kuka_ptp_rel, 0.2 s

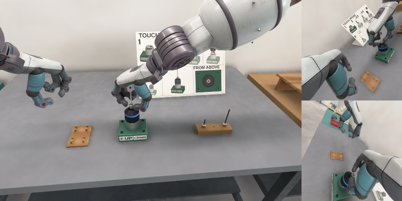R joints 130 25 -124 101 -120 33 -117, 758 54 968, 4 2 -100, 82 57 5, 10, tips 24 37 133, 26 80 135, 9 54 93. L joints 91 49 -61 84 86 -64 -19, 839 269 1014, 0 0 -100, -68 73 0, 13, tips 24 -35 133, 26 -82 136, 9 -55 93. Torso joints 479. Camera 298 224 1343, 72 -38 -58, -46 -89 1

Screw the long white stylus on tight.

R: PTP_REL {A1 0.01, A2 -0.01, A3 0.03, A4 0.05, A5 -0.05, A6 0.07, A7 0.06}
R: GRIP(8.9)
R: SET_thumb({thumb_x -0.3, thumb_y 1.8, thumb_z -0.2})
L: PTP_REL {A1 -0.02, A2 0.06, A3 0.02, A4 0.06, A5 0.03, A6 0.02, A7 0.00}
